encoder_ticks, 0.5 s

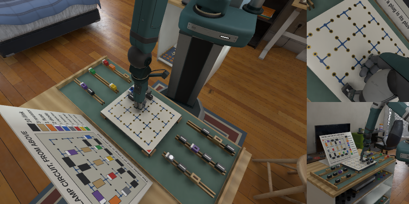R joints 17 46 116 17 -9, 425 -101 64, -59 9 -80, 79 -12 -60, 21, tips 16 41 123, 23 76 99, 5 77 104. Torso joints 716. Base. Camera 785 68 599, -53 -20 -83, -43 90 5
2241,2577,3368,2247,1951,21,16,41,123,23,76,99,5,77,104,716,0,0,2048

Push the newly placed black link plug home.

2242,2571,3375,2246,1950,20,15,42,123,23,76,99,5,78,104,716,0,0,2048
